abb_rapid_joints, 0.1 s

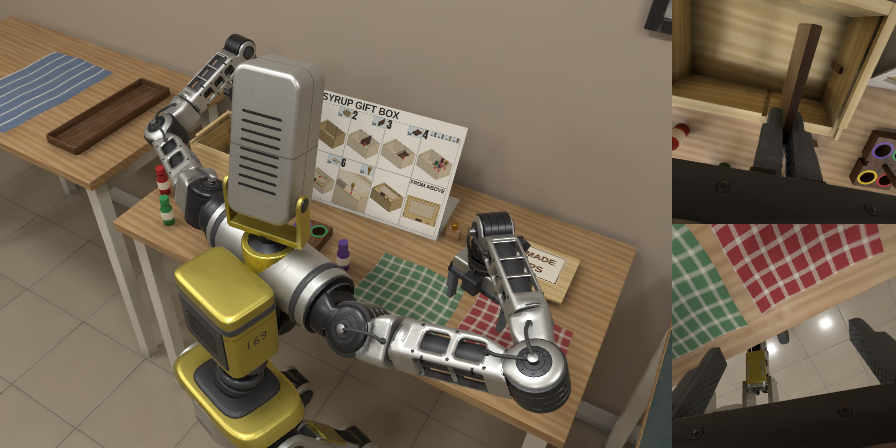R joints 138 71 -122 128 -70 92 -126, 320 -278 190, 0 0 -100, 0 -100 0, 110. L joints 73 78 -47 77 80 -116 12, 386 548 204, -1 -1 -100, 28 -96 1, 5. Torso joints 349. Base. Camera -434 -689 1150, 50 54 -67, 73 -68 0
T_ROB_R: MoveAbsJ [137.8,70.9,-121.5,128.3,-70.2,92.5,-126.3], vmax, fine, tool0;
T_ROB_R: g_MoveTo 110.0;
T_ROB_L: MoveAbsJ [73.0,77.9,-46.5,77.1,80.5,-115.6,12.1], vmax, fine, tool0;
T_ROB_L: g_MoveTo 5.2;
Set_torso [349.3];
Set_base [0.0,0.0,0.0];

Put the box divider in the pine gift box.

T_ROB_R: MoveAbsJ [137.8,70.8,-121.4,128.2,-70.0,92.5,-126.3], vmax, fine, tool0;
T_ROB_L: MoveAbsJ [76.9,75.0,-50.6,70.9,77.3,-114.0,8.2], vmax, fine, tool0;
T_ROB_L: g_MoveTo 0.0;
